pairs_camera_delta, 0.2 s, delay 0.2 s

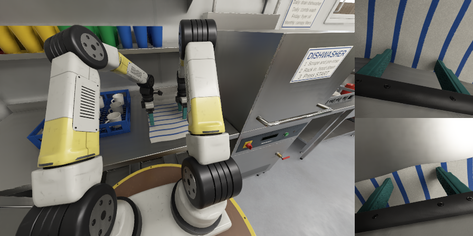R 33 -33 873, 0 80 60, 28 58 -77, 90. L -176 7 819, -1 80 60, 29 57 -77, 90. Camera 516, 0 -80 -60

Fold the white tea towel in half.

R: position x=+1 y=+7 z=+5 rotation rx=+0.2 ry=+0.0 rz=+0.0 grip=-3 | L: position x=+1 y=+7 z=+5 rotation rx=+0.1 ry=+0.0 rz=+0.0
